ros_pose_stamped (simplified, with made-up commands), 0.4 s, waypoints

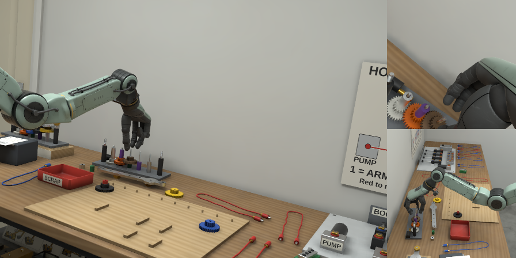R 839 -88 99, 0 0 -100, 99 12 0, 33, tips 20 30 149, 31 82 150, 8 83 150, -13 48 80. Base. Camera -389 -1023 439, 86 48 -17, 50 -86 12
pose: {position: {x: 0.8394, y: -0.0883, z: 0.0989}, orientation: {x: -0.662, y: -0.749, z: -0.001, w: 0.001}}
gripper: {position: 0.0334}
thumb: {thumb_x: 0.0196, thumb_y: 0.0300, thumb_z: 0.1491}
index: {index_x: 0.0310, index_y: 0.0824, index_z: 0.1501}
middle: {middle_x: 0.0084, middle_y: 0.0826, middle_z: 0.1496}
ring: {ring_x: -0.0134, ring_y: 0.0485, ring_z: 0.0797}
base: {forward: 0.0000, left: 0.0000, turn_left: 0.000}

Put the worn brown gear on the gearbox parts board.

pose: {position: {x: 0.8395, y: -0.0880, z: 0.0597}, orientation: {x: -0.662, y: -0.749, z: -0.002, w: 0.000}}
gripper: {position: 0.0339}
thumb: {thumb_x: 0.0197, thumb_y: 0.0306, thumb_z: 0.1492}
index: {index_x: 0.0310, index_y: 0.0819, index_z: 0.1501}
middle: {middle_x: 0.0083, middle_y: 0.0829, middle_z: 0.1496}
ring: {ring_x: -0.0134, ring_y: 0.0483, ring_z: 0.0793}
base: {forward: 0.0001, left: 0.0000, turn_left: 0.000}
